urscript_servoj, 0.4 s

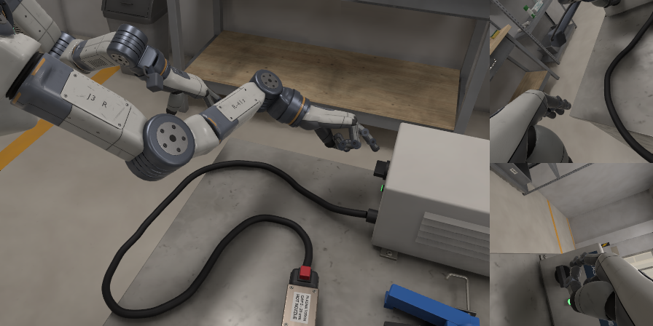R joints 46 20 -54 64 -15 -67 47, 620 -234 85, 20 -54 -82, 95 -9 29, 0, tips 32 78 94, 29 110 121, 5 40 64, -10 38 59, -22 38 54. L joints 22 13 -55 117 -5 -97 56, 384 1 89, 0 0 -100, -100 0 0, 96, tips 15 12 123, 21 -106 124, 4 -106 125, -13 -107 122, -28 -104 102. Torso joints 629. Camera 141 -817 693, 31 70 -64, 91 -41 0
servoj([0.7954, 0.3424, -0.9351, 1.1242, -0.2557, -1.1701, 0.8247]) # right
rq_move(255) # right
set_thumb([0.032, 0.078, 0.094]) # right
set_index([0.029, 0.110, 0.121]) # right
set_middle([0.005, 0.040, 0.064]) # right
set_ring([-0.010, 0.038, 0.059]) # right
set_little([-0.022, 0.038, 0.054]) # right
servoj([0.3839, 0.2331, -0.9642, 2.0361, -0.0866, -1.6975, 0.9692]) # left
rq_move(0) # left
set_thumb([0.015, 0.012, 0.123]) # left
set_index([0.021, -0.106, 0.124]) # left
set_middle([0.004, -0.106, 0.125]) # left
set_ring([-0.013, -0.107, 0.122]) # left
set_little([-0.028, -0.104, 0.102]) # left
set_torso([0.629])

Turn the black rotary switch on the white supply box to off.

servoj([0.7917, 0.3444, -0.9312, 1.1177, -0.2573, -1.1545, 0.8340]) # right
set_thumb([0.033, 0.078, 0.095]) # right
set_ring([-0.010, 0.038, 0.058]) # right
